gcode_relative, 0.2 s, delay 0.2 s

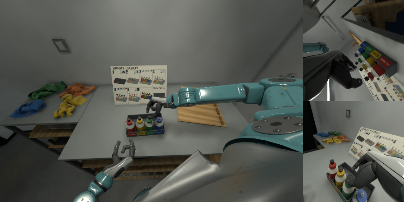R 409 -220 180, 5 54 -84, 100 -8 1, 15, tips 15 25 124, 15 68 125, 6 43 73. L 352 -47 143, 91 -40 -9, 40 92 0, 23, tips 15 -20 124, 15 -74 125, 6 -44 74. Base. Head -32 45. Camera 115 -44 616, 60 -38 -70, -54 -84 0

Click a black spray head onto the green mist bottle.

T1 G91 G1 X-0.2 Y0.1 Z0.4 A0.0 B0.0 C0.0 S11.4
T1 M100 (thumb) 0.2 5.1 0.0
T1 M100 (index) 0.2 -3.3 0.0
T2 G91 G1 X0.0 Y0.0 Z0.0 A0.0 B0.0 C0.0 S23.2
